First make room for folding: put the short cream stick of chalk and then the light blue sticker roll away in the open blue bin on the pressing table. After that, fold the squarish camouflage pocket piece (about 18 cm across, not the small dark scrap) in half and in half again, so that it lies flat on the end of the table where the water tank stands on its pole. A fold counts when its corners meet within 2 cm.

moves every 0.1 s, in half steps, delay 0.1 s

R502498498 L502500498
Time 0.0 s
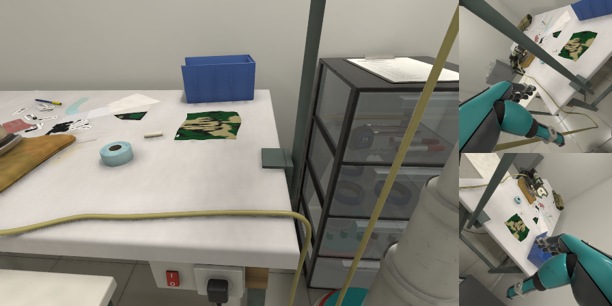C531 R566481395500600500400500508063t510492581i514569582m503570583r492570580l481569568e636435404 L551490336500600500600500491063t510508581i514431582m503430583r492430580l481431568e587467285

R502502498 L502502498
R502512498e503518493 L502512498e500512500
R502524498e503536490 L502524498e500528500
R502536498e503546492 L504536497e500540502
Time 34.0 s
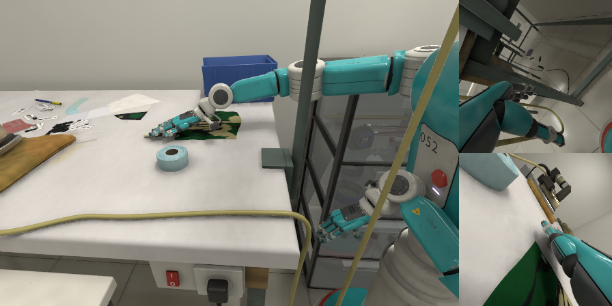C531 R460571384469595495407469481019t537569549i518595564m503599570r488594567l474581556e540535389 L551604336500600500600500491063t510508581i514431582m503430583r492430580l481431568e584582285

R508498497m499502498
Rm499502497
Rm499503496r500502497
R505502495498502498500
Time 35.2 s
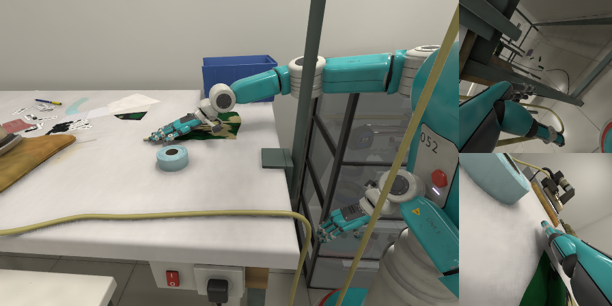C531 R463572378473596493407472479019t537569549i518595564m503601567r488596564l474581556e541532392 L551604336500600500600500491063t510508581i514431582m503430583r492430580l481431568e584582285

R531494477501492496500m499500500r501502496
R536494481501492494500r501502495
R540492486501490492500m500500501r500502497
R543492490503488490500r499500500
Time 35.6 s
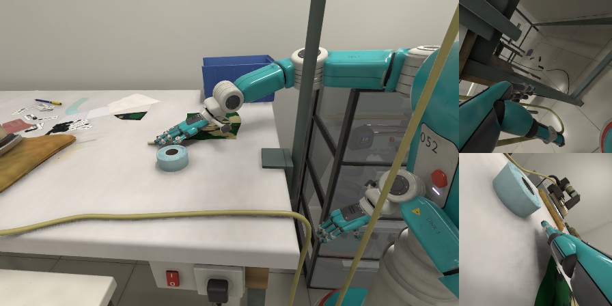C531 R469571374477597493407476473020t537569549i518595564m502602567r489598562l474581556e544529398 L551604336500600500600500491063t510508581i514431582m503430583r492430580l481431568e584582285

R543492492505486489500r499500500
R544490494505488489500r500499502
R542492496505490489500m500501499r500500499
R538492498503490492500r500500499
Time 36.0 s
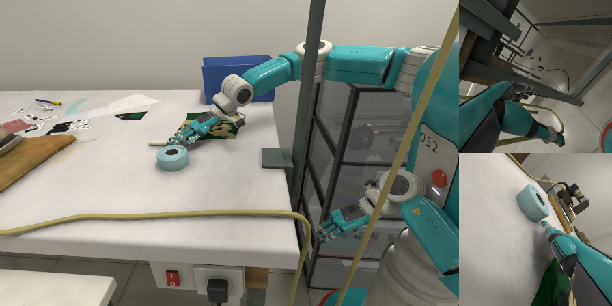C531 R479569373486599494408485463020t537569549i518595564m503602567r488596564l474581556e548526403 L551604336500600500600500491063t510508581i514431582m503430583r492430580l481431568e584582285

R532494497503492493500r500499501
R524496497503494493500
R516496498
hold
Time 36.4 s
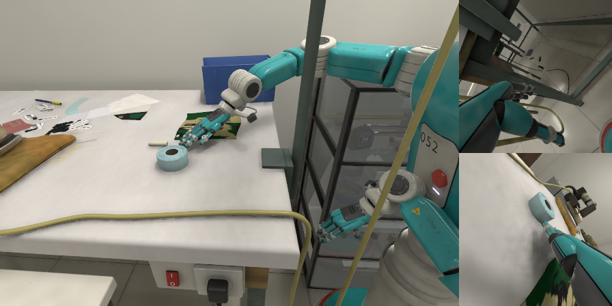C531 R483569373490599495410489458020t537569549i518595564m503603566r488596564l474581556e550525406 L551604336500600500600500491063t510508581i514431582m503430583r492430580l481431568e584582285

R506498497
hold
hold
R492484499
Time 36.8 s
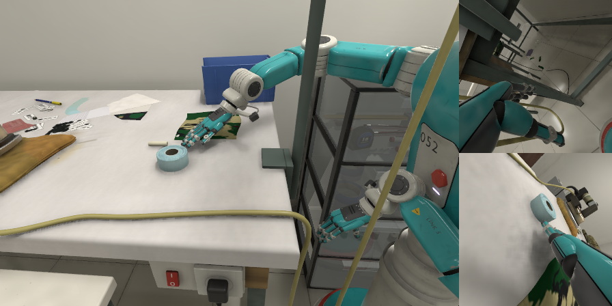C531 R484569373491599495410489458020t537569549i518595564m503603566r488595565l474581556e550525406 L551604336500600500600500491063t510508581i514431582m503430583r492430580l481431568e584582285

R482472501500502500500e488488484
R471476496501512504500
R460486492499524506500
R452496489497532508500
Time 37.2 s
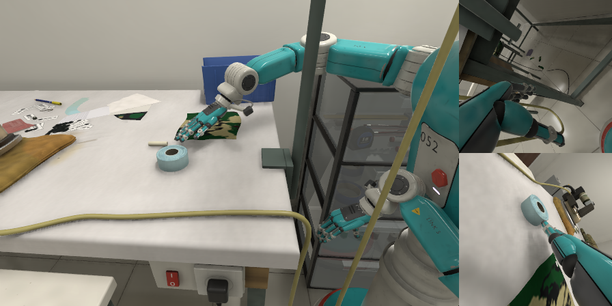C531 R477564373488599496407487467020t537569549i518595564m503603566r488595565l474581556e547523401 L551604336500600500600500491063t510508581i514431582m503430583r492430580l481431568e584582284

R445502486499536508500
R445506486499536510500
R450508487499534510500
R458512490499524506500
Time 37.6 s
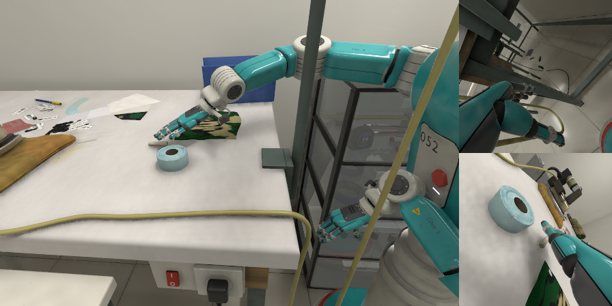C531 R466565371482598498402482489020t537569549i518595564m503603566r488595565l474581556e540525389 L551604336500600500600500491063t510508581i514431582m503430583r492430580l481431568e584582285

R471516492501512504500
R487520496500506502500
R498520498
R504512499
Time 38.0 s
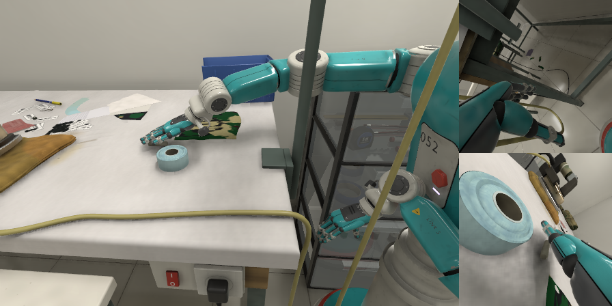C531 R460570370480598499402480498020t537569549i518595564m503603566r488595565l474581556e537531380 L551604336500600500600500491063t510508581i514431582m503430583r492430580l481431568e584582285

R506504499
hold
hold
R512498500500496500500
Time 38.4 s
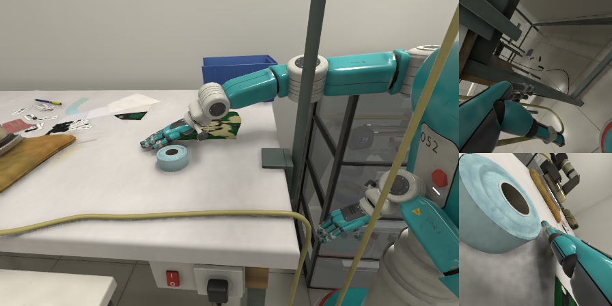C531 R459571370480598500402480498020t537569549i518595564m503603566r488595565l474581556e537531379 L551604336500600500600500491063t510508581i514431582m503430583r492430580l481431568e584582285

R516498502500492498500
R519496505501490494500
R523496505501486492500
R527494506501482492500
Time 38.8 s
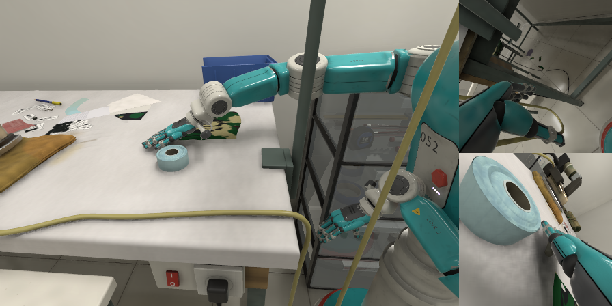C531 R462571371483598499402483492020t537569549i518595564m503603566r488596564l474581556e538530384 L551604336500600500600500491063t510508581i514431582m503430583r492430580l481431568e584582285

R531492506501480492500
R533492505503478492500
R535492505503478492500
R535492503503480492500
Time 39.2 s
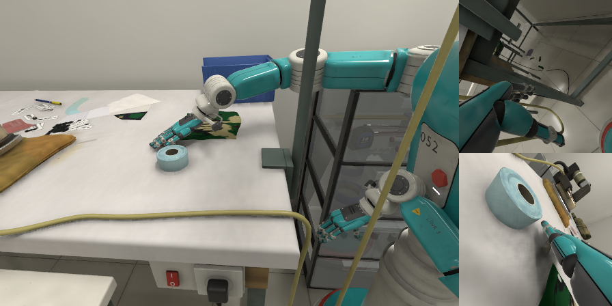C531 R468569372490599498404490475020t537569549i518595564m503603566r488596564l474581556e541529391 L551604336500600500600500491063t510508581i514431582m503430583r492430580l481431568e584582285

R535494501503480492500
R535496501501484494500e509488521
R535496501501488496500e511490523
R534496499501490496500m500499501e513496522
